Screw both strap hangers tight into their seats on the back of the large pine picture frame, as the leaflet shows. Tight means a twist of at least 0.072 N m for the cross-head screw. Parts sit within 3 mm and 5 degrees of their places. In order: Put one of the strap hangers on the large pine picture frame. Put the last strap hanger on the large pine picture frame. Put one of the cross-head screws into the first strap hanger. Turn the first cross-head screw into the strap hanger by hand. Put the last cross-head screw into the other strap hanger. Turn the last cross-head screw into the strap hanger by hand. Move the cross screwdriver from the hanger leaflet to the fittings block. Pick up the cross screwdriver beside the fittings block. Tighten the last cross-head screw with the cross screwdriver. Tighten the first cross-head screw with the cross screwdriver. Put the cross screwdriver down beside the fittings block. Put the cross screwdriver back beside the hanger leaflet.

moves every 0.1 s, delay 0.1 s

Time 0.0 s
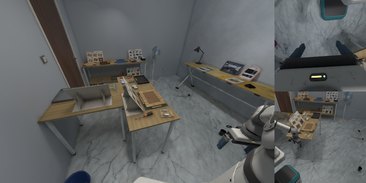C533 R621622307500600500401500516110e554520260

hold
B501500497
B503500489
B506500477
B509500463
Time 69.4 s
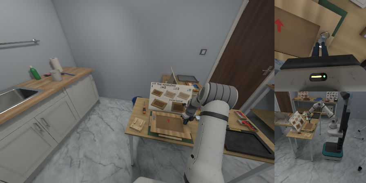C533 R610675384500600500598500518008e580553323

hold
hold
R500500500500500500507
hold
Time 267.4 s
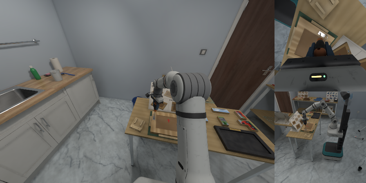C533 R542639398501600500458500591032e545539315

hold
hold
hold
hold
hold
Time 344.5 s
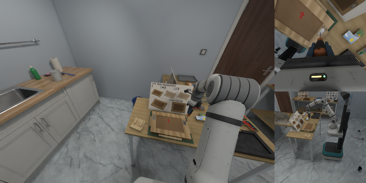C533 R610638384501600499583500556032e573539309

R500499499500461500500
R500499499500457500500
R500500500500456500500
R500500500500456500500
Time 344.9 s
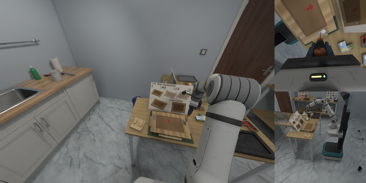C533 R610638384501600499541500591032e573539309

R500500500500456500500
R500499500500456500500
R501499500500456500500
R501499500500456500500
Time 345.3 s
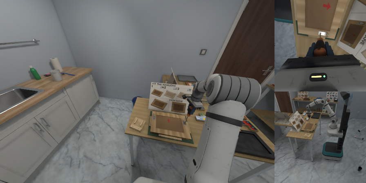C533 R610638384501600500478500598032e573539309

R500500500500456500500
R499500500500456500500
R500500500500456500500
R500499499500456500500
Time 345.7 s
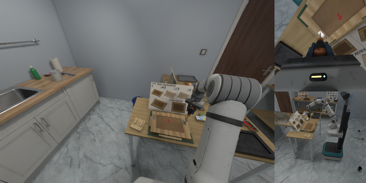C533 R610638384501600501424500565032e573539309

R500499499500456500500
R500500499500455500500
R500500500500455500500
R500500500500456500500
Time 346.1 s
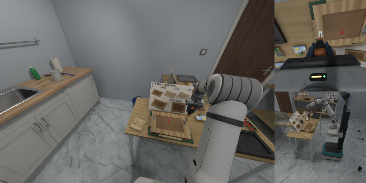C533 R610638384500600501400500506032e573538308

R500499500500456500500
R500499500500456500500
R500499500500465500500
R500499500500482500500
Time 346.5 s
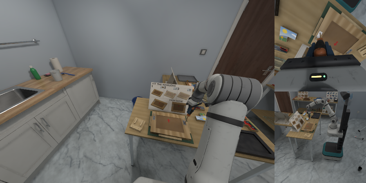C533 R610638384499600501415500447032e573539309

hold
hold
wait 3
R501500500
hold
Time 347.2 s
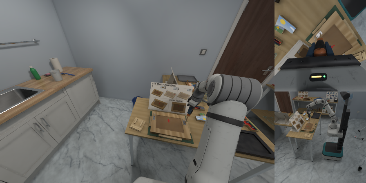C533 R610638384499600501421500439032e573539309

hold
R500500500
hold
hold
hold
R500499500
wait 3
R500500500
R500501500
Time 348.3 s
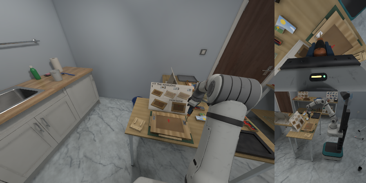C533 R610638384499600501420500439032e573539309

R500502500
R500503499
R500503499
R500503500
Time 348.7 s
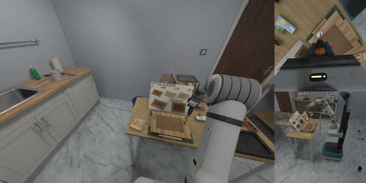C533 R610639384499600501420500439032e574539309

hold
hold
hold
hold
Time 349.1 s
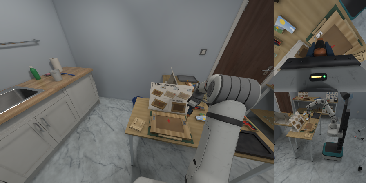C533 R610639385499600501420500439032e574539309

hold
hold
hold
R500502500
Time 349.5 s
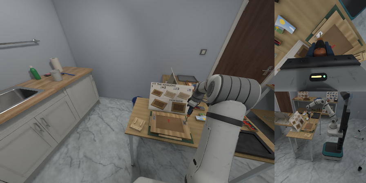C533 R610639385499600501420500439032e574539309

R500503500
R500504500
R500504500500506500500
R500504499500516500500
R500504499500524500500
R500504499500528500500
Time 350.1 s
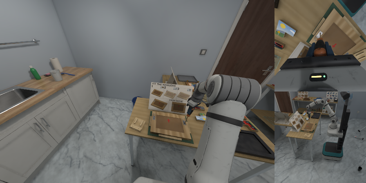C533 R610639385499600502410500456032e574539309

R500504501499528500500
R500504501499528500500
R500504501499528500500
R500504499500528500500
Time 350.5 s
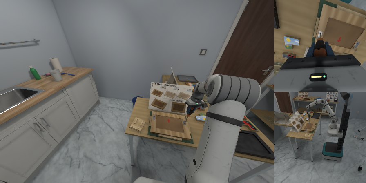C533 R610639385500600501400500495032e574539310

R500504499500528500500
R500505499500528500500
R500504499500528500500
R500504501499528500500
